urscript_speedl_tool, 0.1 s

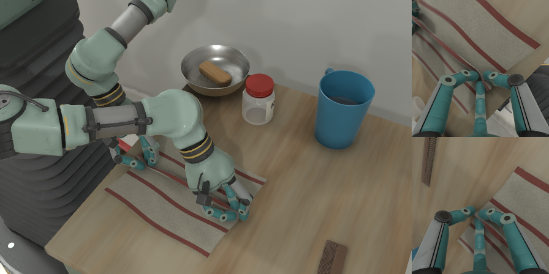R 36 743 485, 41 88 -26, -75 48 45, 9, tips 0 -20 147, 5 2 144, -11 4 146. L -143 744 617, 36 90 -25, -84 19 -51, 11, tips 0 14 145, 11 -7 144, -12 -7 144. Camera 759, -2 74 68, 100 2 0

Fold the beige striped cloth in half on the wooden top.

speedl(in_tool([0.000, 0.000, 0.000, 0.00, 0.00, 0.00]), a=5) # right
rq_move(245) # right
set_thumb([0.000, 0.000, 0.000]) # right
set_index([0.000, 0.000, 0.000]) # right
set_middle([0.000, 0.000, 0.000]) # right
speedl(in_tool([0.006, -0.014, -0.019, 0.00, 0.00, 0.00]), a=5) # left
rq_move(205) # left
set_thumb([0.000, 0.057, 0.006]) # left
set_index([0.057, -0.031, 0.006]) # left
set_middle([-0.052, -0.031, 0.006]) # left
